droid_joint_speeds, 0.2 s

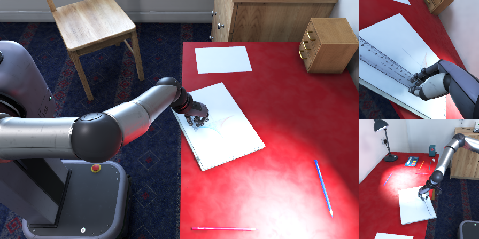R joints 108 14 57 94 71 51 -102, 533 55 770, -7 -5 -100, 97 21 -8, 7, tips 12 28 105, 20 47 107, 5 48 105, -8 35 47. Torso joints 641. Camera 497 -484 1523, -1 59 -81, 100 2 -1

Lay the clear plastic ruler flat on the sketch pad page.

[-0.02, -0.02, 0.00, -0.06, 0.02, -0.01, -0.03, 0.48, 0.005, -0.064, 0.000, 0.001, 0.068, 0.001, 0.000, 0.071, 0.000, 0.000, 0.000, 0.010, 0.000]
